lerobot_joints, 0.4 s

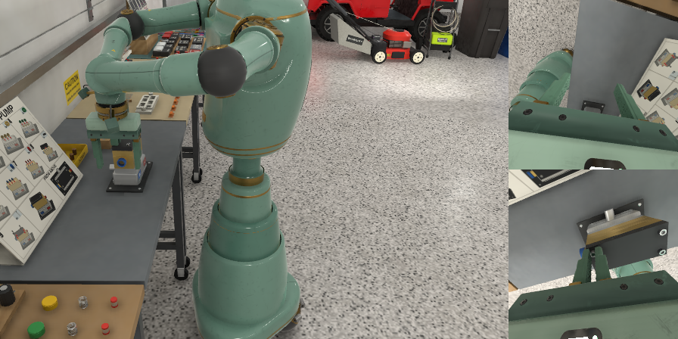R joints 88 -1 -102 80 -121 92 73, 419 65 1008, 0 0 -100, -31 -95 0, 9. L joints 107 67 -113 116 -118 93 -82, 399 329 1069, 0 0 -100, 98 -21 0, 77. Torso joints 436. Base. Camera 331 1276 1567, -24 -84 -49, -97 25 4
{"right_j1.pos": 87.9, "right_j2.pos": -0.8, "right_j3.pos": -102.0, "right_j4.pos": 80.2, "right_j5.pos": -121.0, "right_j6.pos": 92.4, "right_j7.pos": 72.8, "right_grip.pos": 8, "left_j1.pos": 106.6, "left_j2.pos": 66.6, "left_j3.pos": -113.5, "left_j4.pos": 115.6, "left_j5.pos": -117.8, "left_j6.pos": 92.7, "left_j7.pos": -81.7, "left_grip.pos": 70, "t1.pos": 435.8, "forward.pos": 0.0, "left.pos": 0.0, "turn_left.pos": 0.0}

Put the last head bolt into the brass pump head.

{"right_j1.pos": 84.8, "right_j2.pos": -0.3, "right_j3.pos": -98.3, "right_j4.pos": 80.2, "right_j5.pos": -126.4, "right_j6.pos": 96.6, "right_j7.pos": 108.6, "right_grip.pos": 6, "left_j1.pos": 106.6, "left_j2.pos": 66.6, "left_j3.pos": -113.5, "left_j4.pos": 115.7, "left_j5.pos": -117.8, "left_j6.pos": 92.7, "left_j7.pos": -81.6, "left_grip.pos": 70, "t1.pos": 435.8, "forward.pos": 0.0, "left.pos": -0.1, "turn_left.pos": 0.0}
